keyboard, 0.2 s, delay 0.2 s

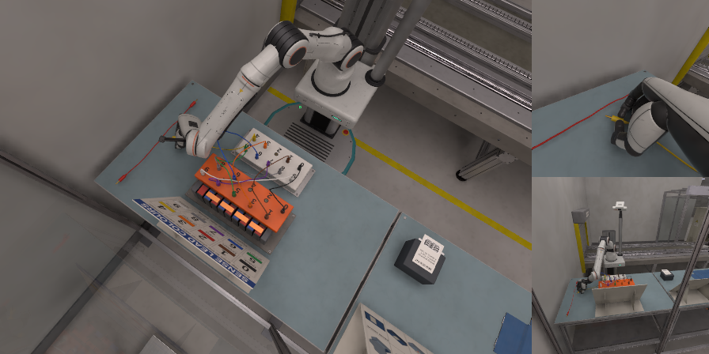R -308 1115 579, -45 90 0, -1 -1 100, 0, tips 25 51 154, 27 77 156, 9 62 92, -14 58 82, -30 58 74. Base. Camera 1113, 5 94 35, 100 -5 0

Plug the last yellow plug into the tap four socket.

> d5 r21 w2 k1 j1 thumb 0 -5 2 index -1 4 3 middle 0 0 -1 ring 1 1 -2 little 0 1 -1
